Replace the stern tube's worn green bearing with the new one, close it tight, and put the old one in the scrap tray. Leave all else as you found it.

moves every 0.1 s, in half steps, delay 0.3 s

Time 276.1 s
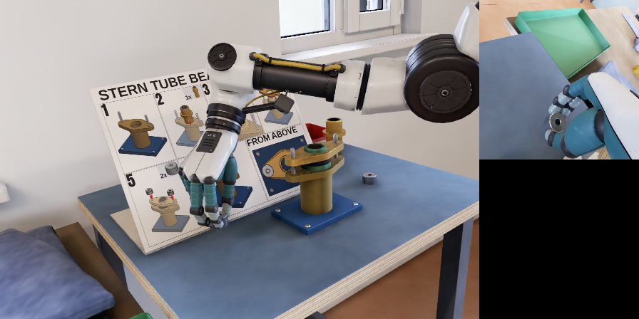C520 R485581405501600500447501415019t515529624i524562626m506564625r490543556l478542551e566529393

R502512498
R502508498
R503506496
R503506496
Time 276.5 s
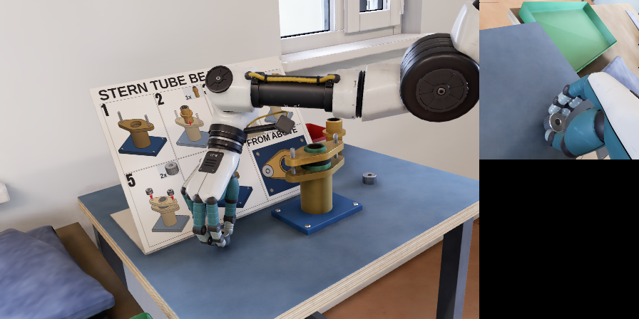C520 R485589405501600500447501415019t515529624i524562626m506564625r490543556l478542551e564528392

hold
R500498498t502517495i498491497
hold
hold
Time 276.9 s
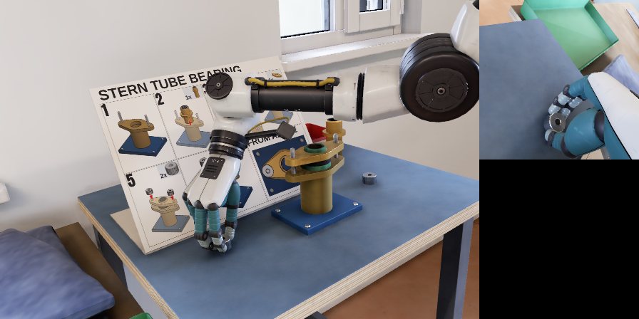C520 R485591405501600500447501415019t515529624i524562626m506564625r490543556l478542551e564528392

Rt501513497i499493498m500494498
Rt500504499i500498499m500498499
Rt500499500i500501500m500501500
Rt500497500i500503500m500503500
Rt500496500i500505500m500505500
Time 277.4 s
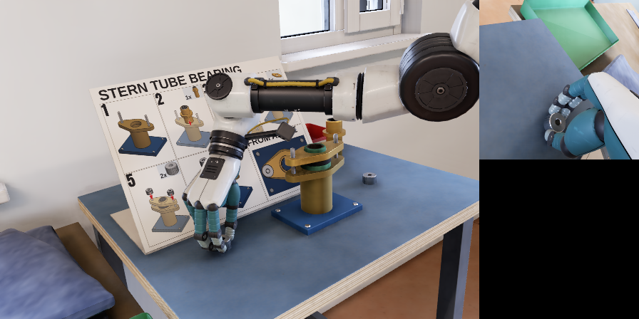C520 R485591405501600500447501415021t515527625i524563625m506564625r490543556l478542551e564528392

Rt500490500i500512500m500510500r500498504l500499504
Rt500493500i500509500m500508500l500499503
Rt500497500r500498506l501498505
Rm500501500r500500504l500500503
Rr500500504l500500503
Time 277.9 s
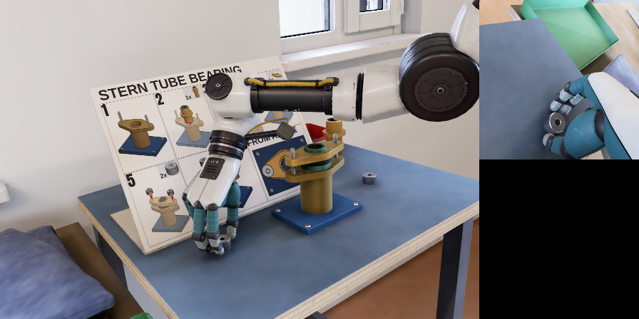C520 R485591405501600500447501415032t515522625i524569626m506570626r490542557l478541552e564528392

hold
Rr500500502l501500502
Rr500500502
hold
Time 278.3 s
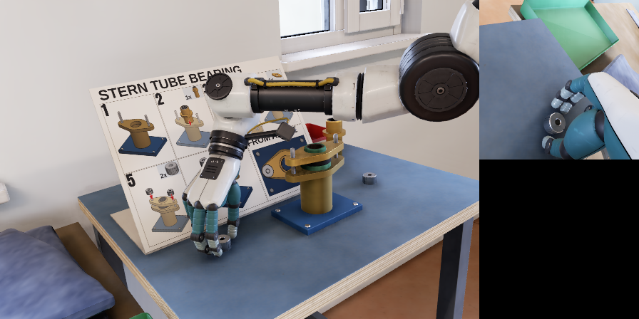C520 R485591405501600500447501415040t515519625i524575625m506575626r490541564l478540557e564528392

Rr500499501l500499501
hold
hold
R502496498
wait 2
R502482498
R502470498
R502464498
R502468498
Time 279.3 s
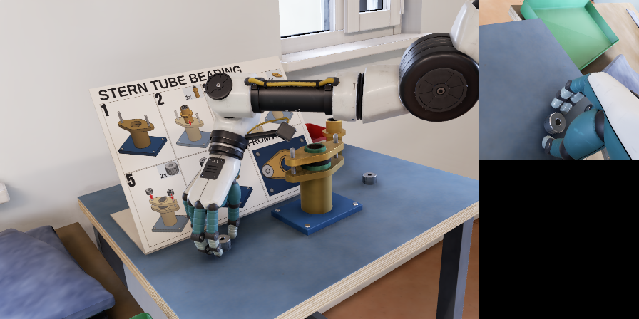C520 R485591405501600500447501415040t515519625i524575625m506575626r490540566l478539559e564528392

R502478498
R502490498
hold
hold
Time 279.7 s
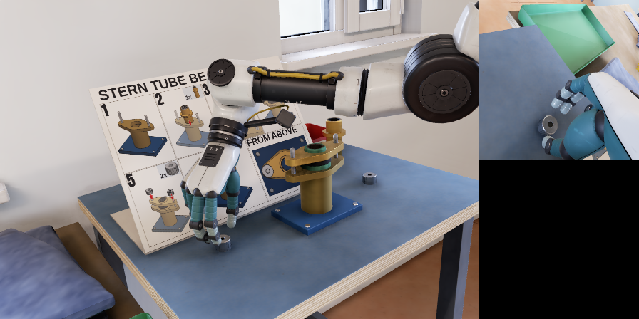C520 R485585405501600500447501415040t515519625i524575625m506575626r490540566l478539559e565529392

R504464499500508500500t500489500i500511500m500511500
R506432499500516500500t500480500i500520500m500520500
R506418501500518500500
R508420501500520500500
R506418503500520500500
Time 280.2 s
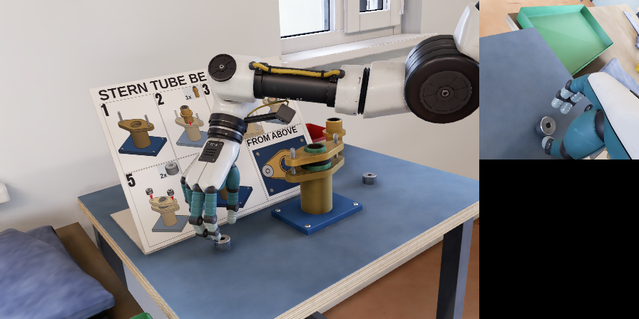C520 R486582405501600500446501416046t515517625i524577626m506578626r490540566l478539559e567529393

R510418503500522500500
R517430509500528500500
R527446512500536498500
R534462515500538500500
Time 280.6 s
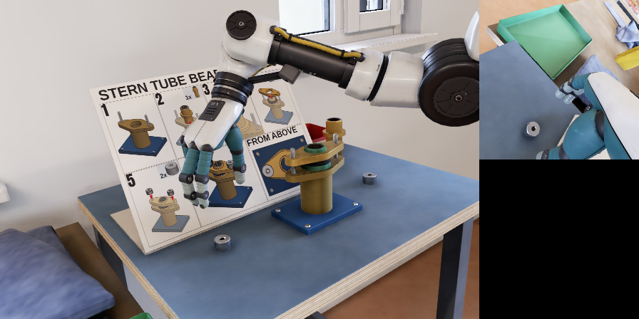C520 R487566406501600500434501425080t515499625i524594626m506594626r490540566l478539559e572531395

R536474516500538500500
R538486518500538500500
R538492518500538500500
R538494518500538500500
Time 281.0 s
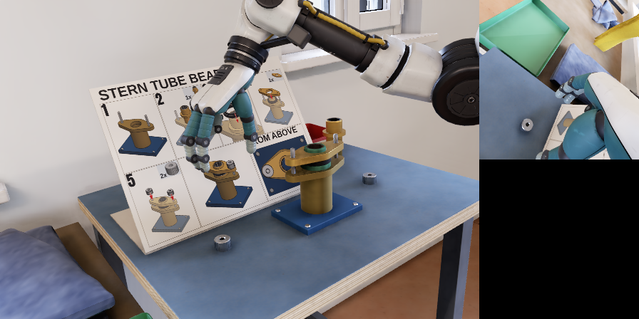C520 R491554409501600500418501442080t515499625i524594625m506595626r490540566l478539559e580532400

R538494518500538500500
R537494520500538500500
R537494520500538500500
R537494520500538498500
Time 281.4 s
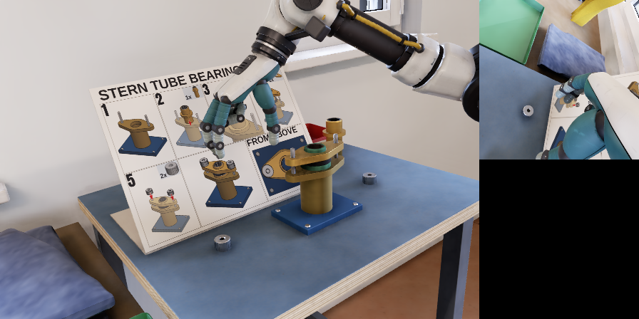C520 R499552413501600500406500467080t515499625i524594625m506595626r490540566l478539559e592534404

R537494520500538498500
R536494517500538500500
R536494517500538500500
R538494518500538500500
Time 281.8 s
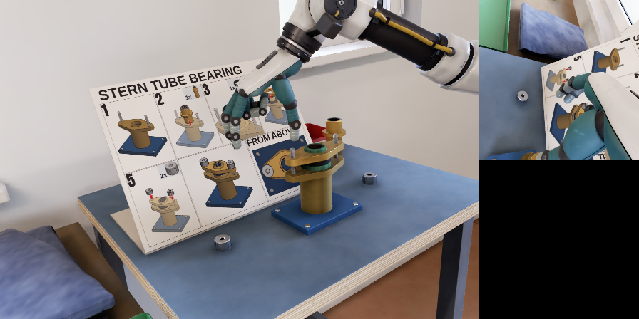C520 R507552418501600499400501494080t515499625i524594625m506595626r490540566l478539559e603534408

R538494518502538500500
R536496517502538498500
R534496515500538498500
R528500512500538500500
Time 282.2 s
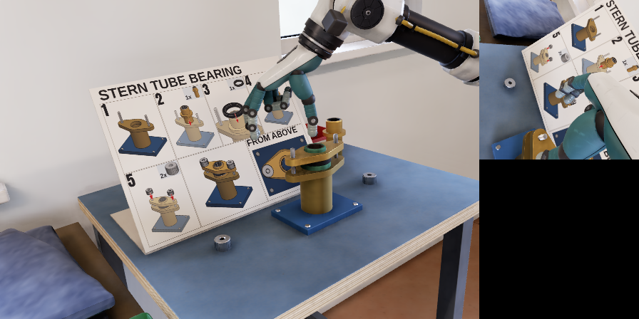C520 R515551422500600499402500522080t515499625i524594625m506595626r490540566l478539559e613532411

R523502511500538500500
R519506509500538498500
R517504509500538498500
R517506509500538498500
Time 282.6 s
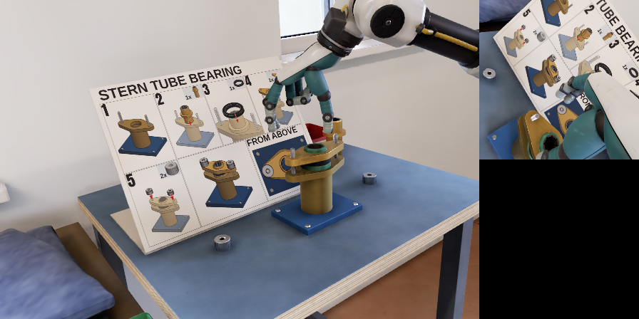C520 R522550425500600499411500545080t515499625i524594625m506595626r490540566l478539559e619531410

R515510508502538500500
R513514508502532500500
R511514506500526498500
R508514503500516498500
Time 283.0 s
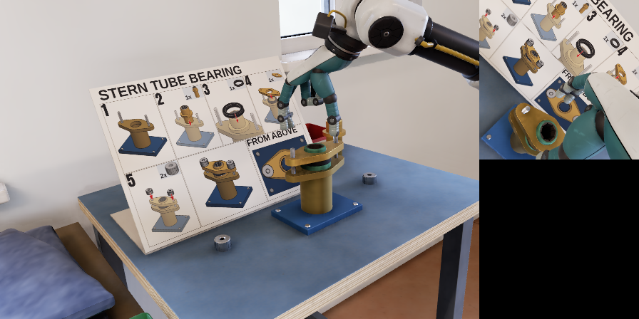C520 R526552428500600499427501568080t515499625i524594625m506595626r490540566l478539559e617536403

R502514500
R498508498
hold
hold
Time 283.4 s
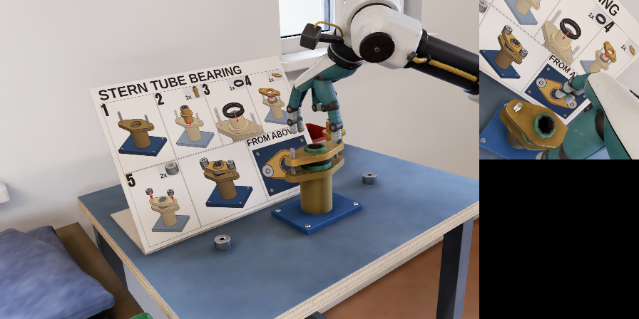C520 R529555430500600499444501583080t515499625i524594625m506595626r490540566l478539559e615539397

hold
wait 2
R496498497
hold
hold
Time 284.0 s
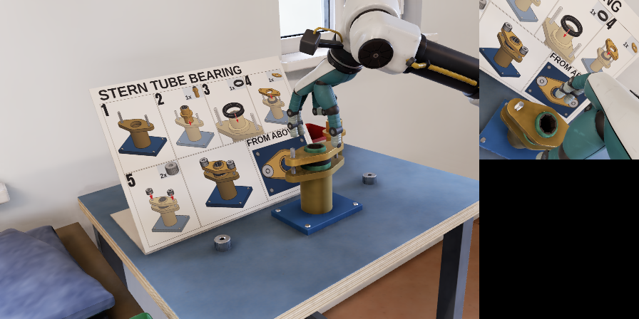C520 R529557430500600499444501583080t515499625i524594625m506595626r490540566l478539559e616539396

R498498498
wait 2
R498502498
R499508496
R501514496
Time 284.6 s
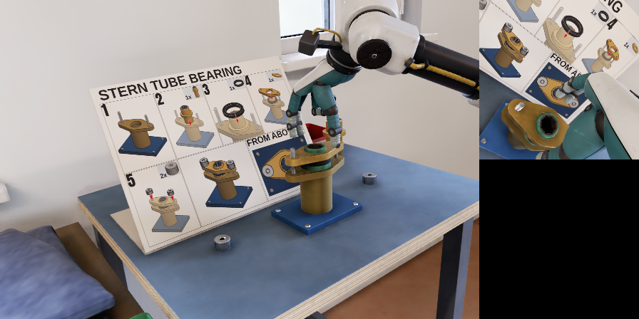C520 R528557430500600499444501583080t515499625i524594625m506595626r490540566l478539559e615540396

R500514498
R500514498
R498512498
R498512498
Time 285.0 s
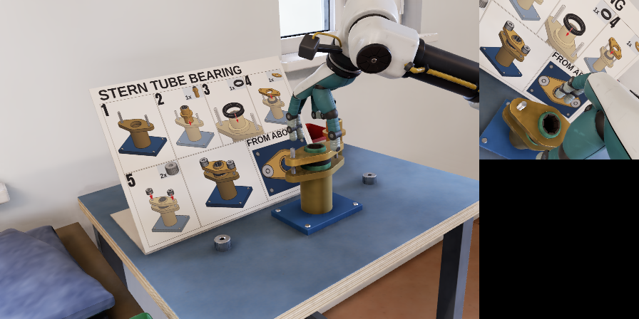C520 R528558430500600499444501583080t515499625i524594625m506595626r490540566l478539559e616540395

R498512498
hold
hold
hold
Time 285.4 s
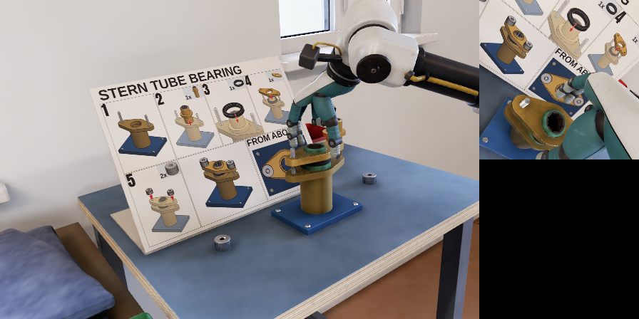C520 R528562430500600499444501583080t515499625i524594625m506595626r490540566l478539559e616540393

Rt500504500i500495500m500495500
hold
Ri500495500m500495500
Rt500503500i500495500m500495500
Rt500503500i500495500m500495500
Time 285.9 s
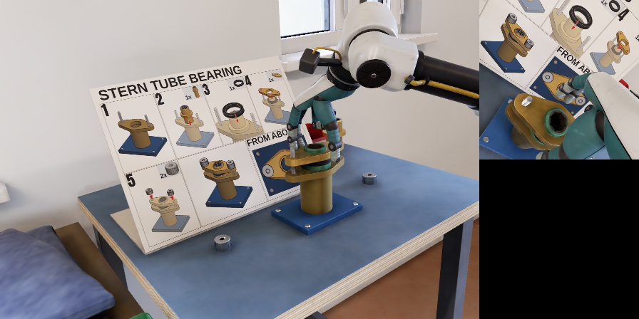C520 R528563430500600499444501583078t515500625i524593625m506593626r490540566l478539559e616541393

Rt500503500i500495500m500495500
Rt500503500i500495500m500495500
Rt500503500i500495500m500495500
Rt500503500i500495500m500495500
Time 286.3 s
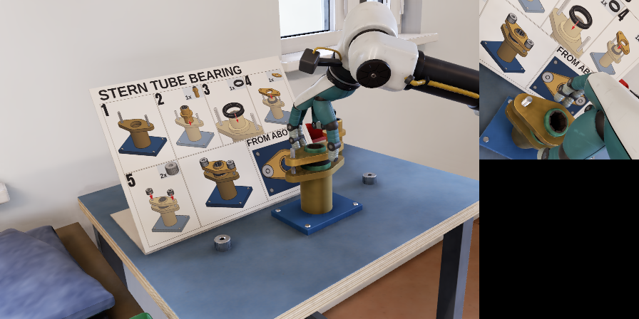C520 R528563430500600499444501583066t515505625i524586625m506586626r490540566l478539559e616541393

Rt500504500i499500500m500499500
Rt500504500i500501500
Rt500504500
Ri500497500m500496499
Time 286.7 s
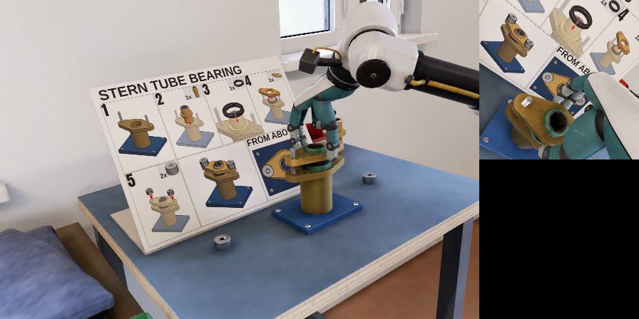C520 R528563430500600499444501583059t515508625i524581626m506581626r490540566l478539559e616541393

Rt501513499i499492499m500491498r500500498l501500498
Rt501522497i499487499m500486497r500500497
Rt502525496i499487499m500486497r500500497l501501497
Rt502527495i499486498m500485496r500500497
Rr500500497l501500498
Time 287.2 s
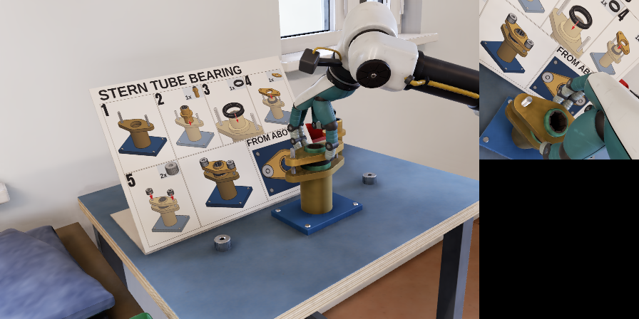C520 R528563430500600499444501583053t515512625i524580625m506580625r490540565l479539558e616541393

Rt501526495r500500497l500500498
Rr500500497l500500498
hold
Rr500501497l500501498
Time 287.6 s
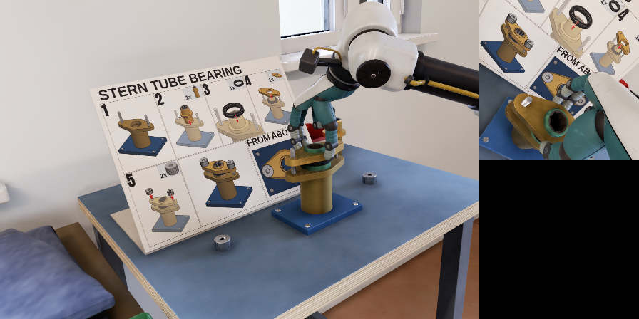C520 R528563430500600499444501583052t515512625i524579626m506579625r490540561l479540555e616541393

R499492496
R499488496
R498484498r500501499l500501499
R498484498
R498486498
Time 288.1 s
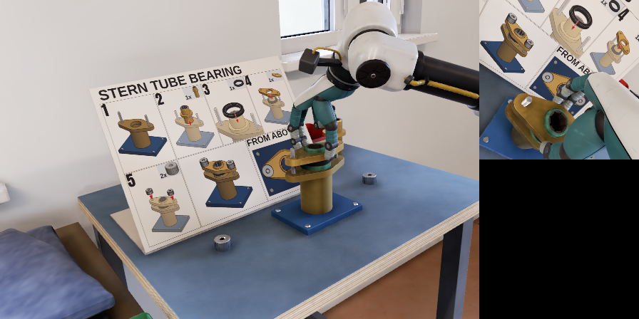C520 R528563430500600499444501583052t515512625i524579625m506579625r490541558l479541552e616541393

R500486498r499501499
R500484498
R498484498
R498484498
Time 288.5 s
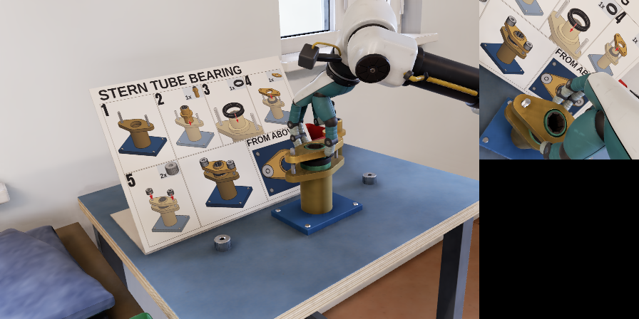C520 R528561430500600499444501583052t515512625i524579625m506579625r490541557l478542551e616540393

R498484498
R498482498
R500482498
R500484498
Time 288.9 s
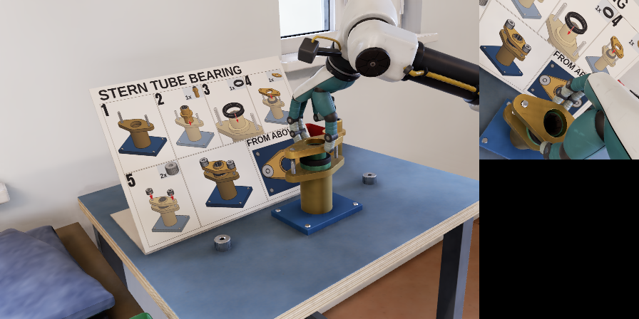C520 R528559430500600499444501583052t515512625i524579625m506579625r490542556l478542551e615540394

R500486498
R499484496
R499484496
R499486496
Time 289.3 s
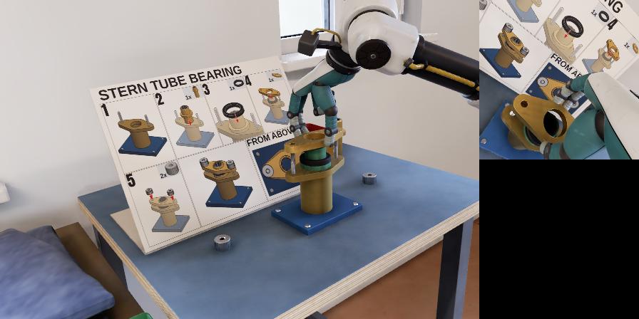C520 R528557430500600499444501583052t515512625i524579625m506579625r490542556l478542551e615540396

R498488498
hold
hold
hold
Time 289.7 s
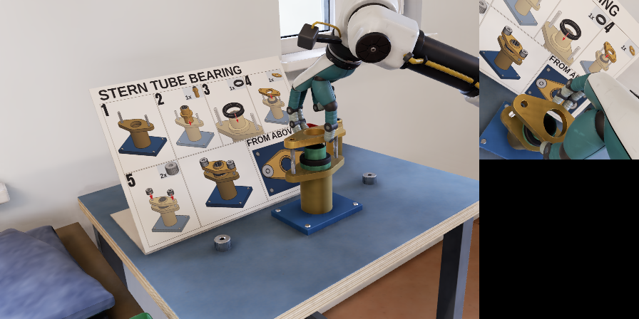C520 R528555430500600499444501583052t515512625i524579625m506579625r490542556l478542551e614539396

R491488491500486500500
R482482483500472500500
R475480478500464500500
R473482478500464500500
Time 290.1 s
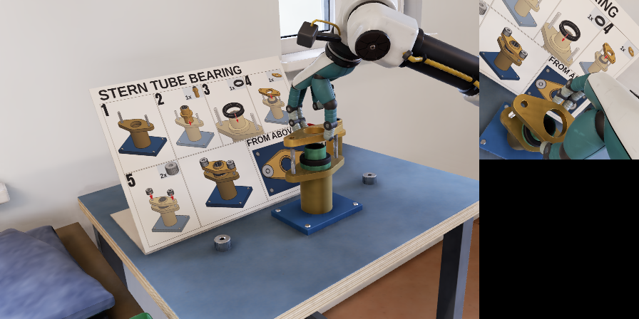C520 R528554430500600499443501582052t515512625i524579625m506579625r490542556l478542551e614539396

R471484475500466500500
R470488473500466502500
R469494467500464502500
R467496463500464500500
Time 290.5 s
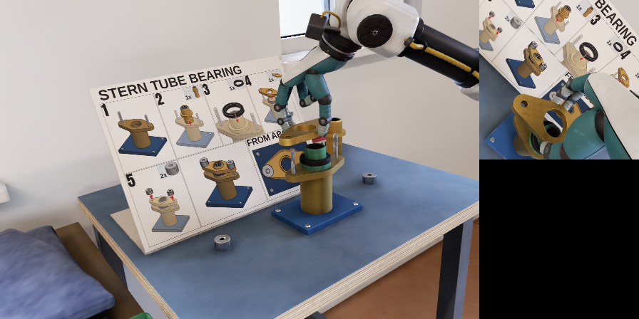C520 R523551426501600499425501566052t515512625i524579625m506579625r490542556l478542551e613538399

R466498458500466500500
R466500458500466500500
R463500460500464500500
R463498462500464502500
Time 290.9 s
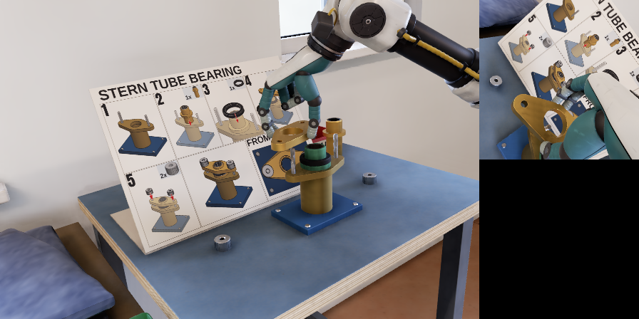C520 R516551419501600499410501544052t515512625i524579625m506579625r490542556l478542551e608539397

R463500462500466502500
R463498462500466500500
R463498460500464500500
R464498458500464500500
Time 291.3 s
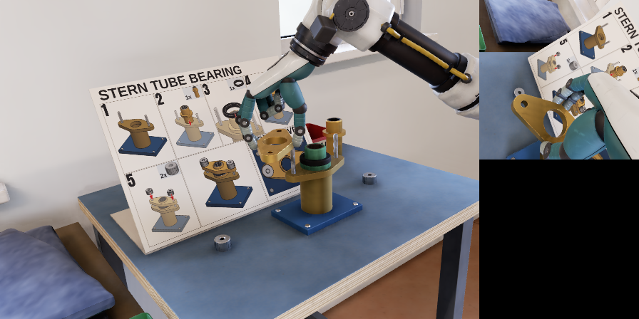C520 R509552412501600500402501520052t515512625i524579625m506579625r490542556l478542551e601541391

R464504456500466500500
R464506454500466502500t503527495i498486498m500485497r500501499
R465514452500468502500
R465520450500472500500
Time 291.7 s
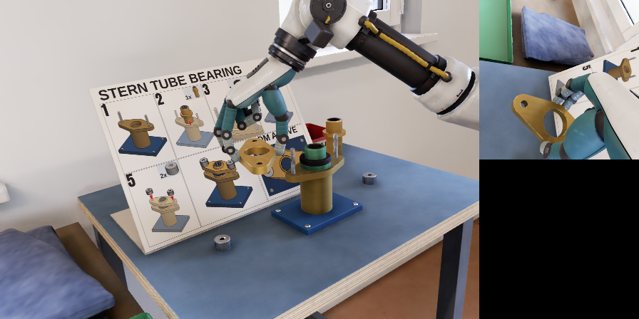C520 R501553404501600500400501494052t515512625i524579625m506579625r490542556l478542551e592542386

R465528448500476500500
R469532451500480500500
R473536451500482500500
R473538449500484502500
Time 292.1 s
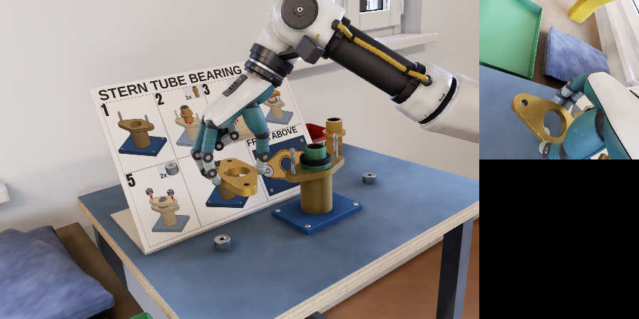C520 R493558394501600500404501472052t516512625i524579625m506579626r490543556l478542551e584541378

R473540451500484502500t500527495
R476540456500486500500
R483542465500488500500
R490544474500492502500
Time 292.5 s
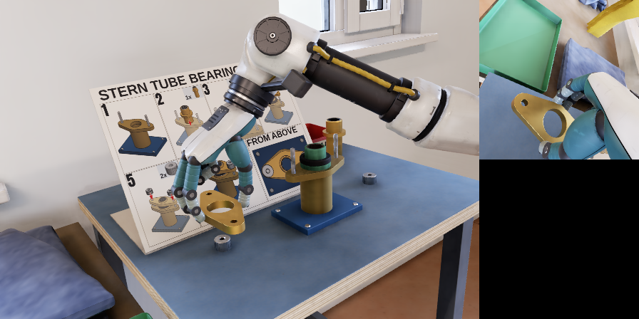C520 R487567384501600500408501460052t516512625i524579625m506579626r490543556l478542551e578541369

R496544485500496502500
R501544492500498500500
R503544496
R504542499
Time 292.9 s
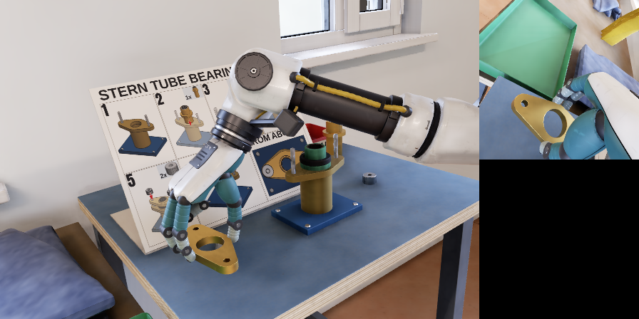C520 R483577378501600500412501453052t515512625i524579625m506579626r490543556l478542551e576540364

R504530499
R503520496
R501510496
R501508496
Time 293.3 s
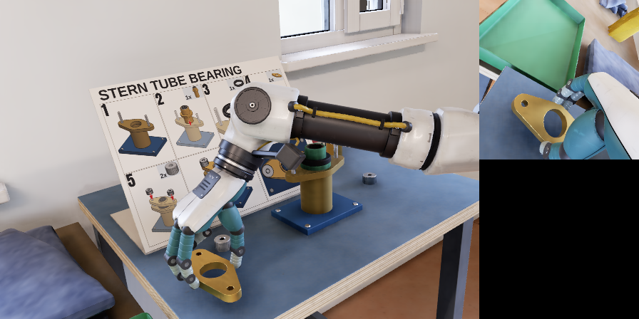C520 R483587377501600500412501452052t515512625i524579625m506579626r490543556l478542551e577540364

R500506498
R500504498
R500500498
hold
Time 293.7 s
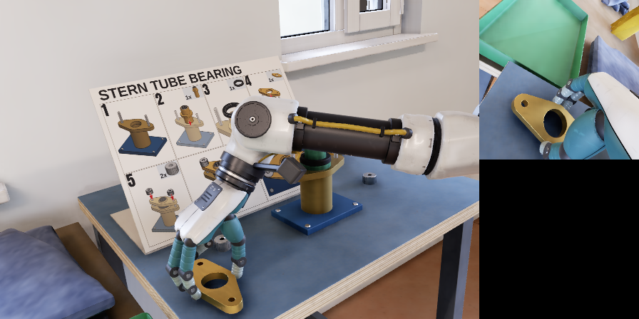C520 R483591377501600500412501453052t515512625i524579625m506579626r490543556l478542551e577540364

hold
hold
hold
R504496499
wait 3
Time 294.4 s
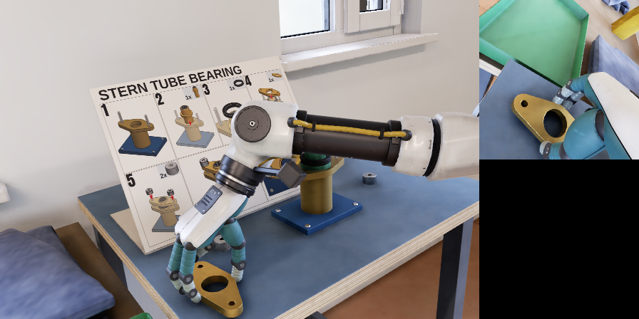C520 R483592377501600500412501453052t515512625i524579625m506579626r490543556l478542551e577540364

R503498496t500514498i499493499m500493498
Rt501500500i500499500m500499500
Rt500498500i500502500m500502500
Rt500497500i500505500m500505500
Rt500492500i500511500m500512500r500499502l500499502
Rt500491500i500511500m500514500r500497503l500500503
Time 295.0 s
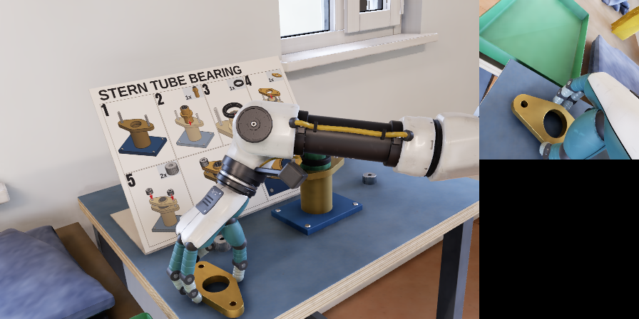C520 R484592377501600500412500453053t515511624i524579625m506579625r490543556l478542551e578540364

Rt500495500i500506500m500512500r500498506l501498505
Rm500508499r500499504l500499503
Rt500501500
Rm501500500r500500502l500500502
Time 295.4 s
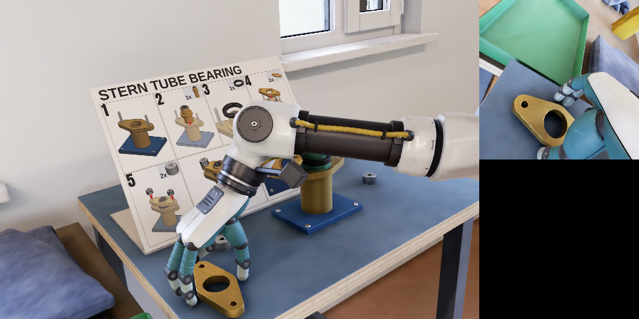C520 R484592377501600500412501453072t515503625i524590626m506590626r490541558l478541553e578540364

Rm500496501r500499503
Rm500495501r500500502
Rm500495500r500500502l501500501
R502488500t500502500i500498500m500495500r500501502l501499502
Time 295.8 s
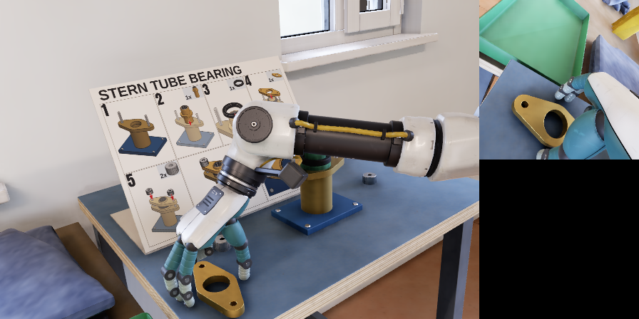C520 R484592377501600500412501453077t515502625i524591626m507597625r490540563l478540557e578540364

R502472500t500503500i500499500m500499500
R502456500t500512500i499494500m500496500r500501499l500500499
R502452498t501522499i499489500m500491499r500500497l501500497
R507446505500504500500t500497500i500501500m500499500r500500501l500500501
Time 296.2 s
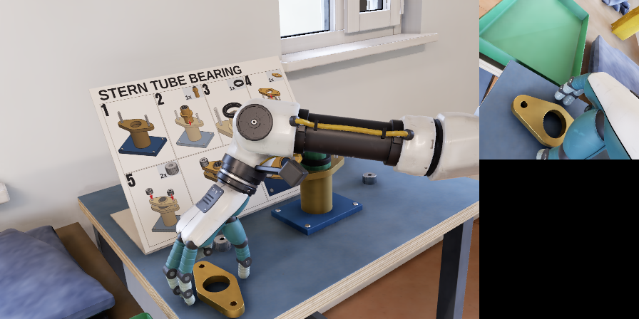C520 R484591377501600500412501453073t515502625i524591626m506591625r490540565l479539559e578540364

R516438515500510500500r500500502l500500502
R524434526500516500500r500500502
R528432530500518500500i500501500
R529432535500518500500
